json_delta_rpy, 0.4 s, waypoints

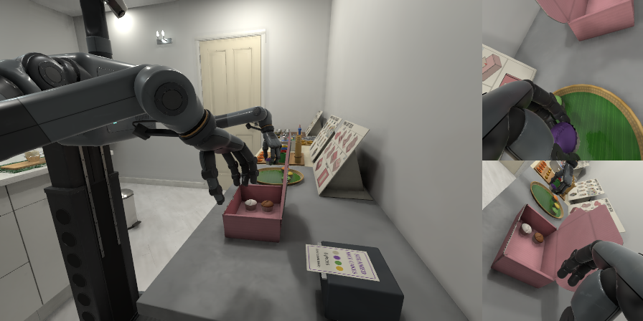R 517 -218 196, 23 4 -97, 29 95 10, 62, tips 16 7 124, 27 86 125, 6 86 125, -16 86 121. L 530 416 91, -9 10 -99, -66 74 14, 36, tips 17 -19 123, 26 -71 124, 6 -72 124, -13 -40 60. Base. Camera 637 -622 362, -23 94 -25, 97 23 -2

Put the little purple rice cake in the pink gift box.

{"right": {"position": {"x": 0.1, "y": -0.5, "z": -0.1}, "thumb": {"thumb_x": 0.1, "thumb_y": 0.8, "thumb_z": 0.0}, "index": {"index_x": -0.2, "index_y": 0.2, "index_z": 0.0}, "middle": {"middle_x": 0.0, "middle_y": -0.6, "middle_z": 0.0}, "ring": {"ring_x": 0.3, "ring_y": -0.7, "ring_z": 0.0}}, "left": {"position": {"x": 3.6, "y": -98.8, "z": 16.3}, "rotation": {"roll": -0.1, "pitch": 0.0, "yaw": 0.0}, "grip": 0.22, "thumb": {"thumb_x": 0.8, "thumb_y": -7.3, "thumb_z": -1.1}, "index": {"index_x": 0.1, "index_y": 3.4, "index_z": -0.7}, "middle": {"middle_x": 0.0, "middle_y": 3.9, "middle_z": -1.1}, "ring": {"ring_x": 0.0, "ring_y": -1.0, "ring_z": -2.1}}}
